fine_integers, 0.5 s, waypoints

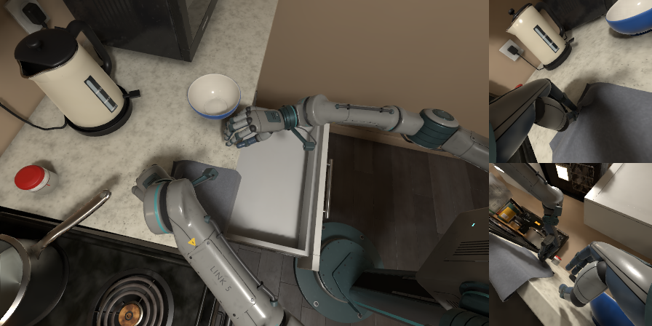R 671 254 961, 32 70 -64, 27 58 77, 30, tips 16 25 122, 21 70 123, 4 70 123, -12 71 119, -28 73 108. L 689 457 937, 1 -1 -100, -99 -12 -1, 0, tips 16 -47 121, 21 -61 122, 4 -47 122, -13 -49 119, -28 -51 106. Camera 461 439 1480, 27 -29 -92, -66 -75 5
67118,25443,96130,5802,26291,12383,2968,1553,2534,12187,2100,7001,12283,376,7002,12250,-1216,7050,11921,-2784,7252,10790,68904,45705,93708,-23461,20865,-222,0,1622,-4712,12110,2102,-6079,12243,414,-4684,12246,-1276,-4883,11941,-2797,-5109,10621

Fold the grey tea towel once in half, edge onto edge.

67138,25444,96100,5810,26291,12376,3015,1544,2522,12163,2098,6964,12266,376,7006,12245,-1218,7045,11923,-2779,7252,10825,68135,45142,93684,-23476,20885,-217,4,1697,-5933,11505,2056,-5349,12102,462,-4259,12023,-1274,-4860,11939,-2797,-5114,10621
